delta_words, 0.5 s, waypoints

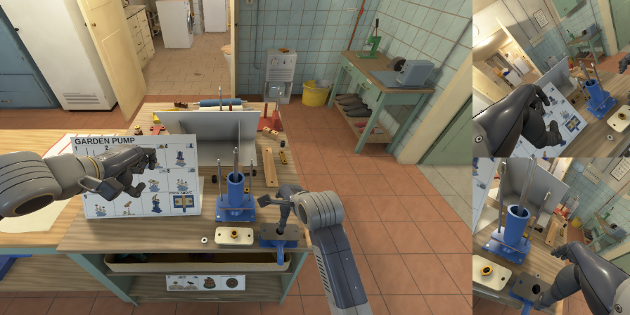R 132 561 370, -12 99 7, 9 -6 99, 96, tips 15 -10 124, 21 100 126, 4 104 125, -12 104 122, -27 101 104. L -206 388 343, 18 95 25, -26 29 -92, 20, tips 17 -23 106, 17 -72 108, 6 -43 74, -10 -40 66, -21 -39 60. Base. Head 0 43. Camera 717, 0 68 73, 100 0 0

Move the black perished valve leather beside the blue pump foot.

R right 9 down 35 near 12 tipnear 2 ccw 2 tipright 13t500500500i500503499m500499500r500501500l500502500 L right 0 open 1t500501500i500500500m500500500r500500500l500500500 B500500500
